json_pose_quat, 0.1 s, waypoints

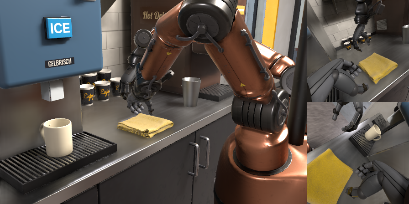R 551 81 131, 2 -29 -96, 14 95 -28, 42, tips 12 12 105, 17 67 106, 3 67 105, -10 68 103. L 400 184 129, 2 -53 -85, -100 5 -6, 32, tips 12 -17 104, 17 -62 105, 3 -62 105, -10 -62 102. Camera -223 900 446, 61 -74 -29, -77 -64 1
{"right": {"position": [0.551, 0.081, 0.131], "rotation": [0.018, 0.067, 0.987, -0.144], "gripper": 0.042, "thumb": [0.012, 0.012, 0.105], "index": [0.017, 0.067, 0.106], "middle": [0.003, 0.067, 0.105], "ring": [-0.010, 0.068, 0.103]}, "left": {"position": [0.400, 0.184, 0.129], "rotation": [0.179, 0.657, -0.702, 0.210], "gripper": 0.032, "thumb": [0.012, -0.017, 0.104], "index": [0.017, -0.062, 0.105], "middle": [0.003, -0.062, 0.105], "ring": [-0.010, -0.062, 0.102]}}

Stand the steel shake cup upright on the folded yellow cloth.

{"right": {"position": [0.545, 0.055, 0.141], "rotation": [-0.007, 0.135, 0.986, -0.102], "gripper": 0.081, "thumb": [0.012, -0.019, 0.099], "index": [0.017, 0.099, 0.098], "middle": [0.003, 0.097, 0.100], "ring": [-0.010, 0.099, 0.097]}, "left": {"position": [0.396, 0.211, 0.133], "rotation": [0.174, 0.658, -0.704, 0.203], "thumb": [0.012, -0.017, 0.105]}}
